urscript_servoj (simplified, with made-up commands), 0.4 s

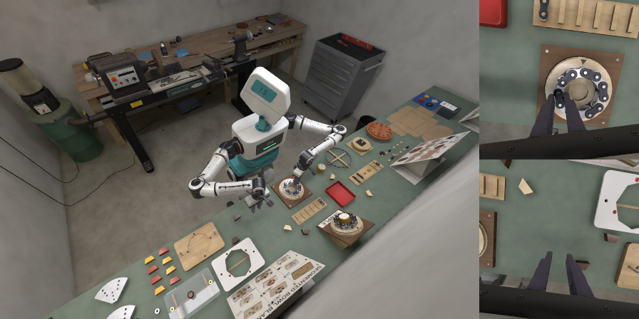R joints 103 61 -86 117 103 -101 56, 388 -267 1010, 0 0 -100, 1 -100 0, 30. L joints 93 35 -90 122 93 -90 103, 348 101 927, 0 0 -100, 26 -96 0, 20. Torso joints 345. Base. Camera 757 -598 2095, -52 32 -79, 54 84 -1
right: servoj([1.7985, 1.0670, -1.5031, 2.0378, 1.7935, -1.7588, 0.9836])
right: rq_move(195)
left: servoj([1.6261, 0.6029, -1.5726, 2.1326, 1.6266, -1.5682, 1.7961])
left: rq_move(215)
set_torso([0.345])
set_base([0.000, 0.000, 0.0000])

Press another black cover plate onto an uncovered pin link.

left: rq_move(185)
set_base([0.000, 0.000, 0.0001])
